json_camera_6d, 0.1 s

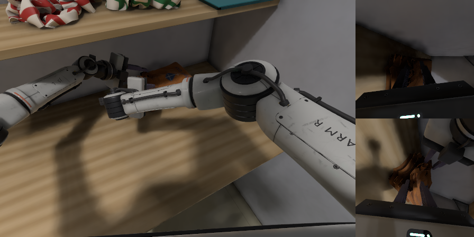R -110 -112 630, 16 -30 94, 10 -94 -32, 36. L -160 -203 703, 54 -16 83, 35 -85 -39, 36. Base. Head -3 52. Camera 1297, 0 -62 -78
{"right": {"position": [-0.110, -0.112, 0.630], "rotation": [-0.982, -0.145, 0.123, 0.099, -0.942, -0.321], "gripper": 0.036}, "left": {"position": [-0.160, -0.203, 0.703], "rotation": [-0.765, -0.501, 0.404, 0.349, -0.851, -0.393], "gripper": 0.036}, "base": [0.000, 0.000, 0.000], "head": [-0.052, 0.901]}

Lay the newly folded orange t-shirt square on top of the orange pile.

{"right": {"position": [-0.110, -0.111, 0.628], "rotation": [-0.983, -0.139, 0.117, 0.095, -0.942, -0.321], "gripper": 0.036}, "left": {"position": [-0.162, -0.203, 0.703], "rotation": [-0.765, -0.505, 0.399, 0.356, -0.849, -0.390], "gripper": 0.036}, "base": [0.000, 0.000, 0.000], "head": [-0.051, 0.901]}
